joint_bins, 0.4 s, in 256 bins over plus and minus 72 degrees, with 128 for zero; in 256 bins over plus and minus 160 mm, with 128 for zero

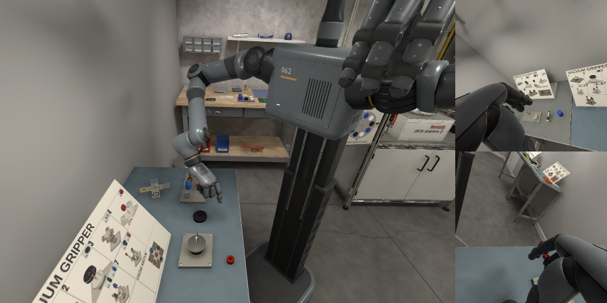R joints 22 74 -60 123 90 -42 -58, 353 -176 120, -1 1 -100, -9 100 1, 65, tips 17 -10 123, 28 99 125, 6 44 75, -13 40 67. L joints 62 101 -17 111 -80 93 -146, 434 257 659, 0 0 -100, -100 0 0, 96, tips 17 13 122, 29 -106 123, 6 -107 125, -18 -107 121. Torso joints 891. Base. Camera 743 333 700, -59 -62 -51, -74 67 4

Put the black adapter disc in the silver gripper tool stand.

129 109 125 98 132 127 109 139 128 131 128 128 126 128 128 128 128 128 128 128 127 130 129 128 129 127 128 255 128 128 128 128 128 128 128 128 128 128 128 128 128 128 128 128
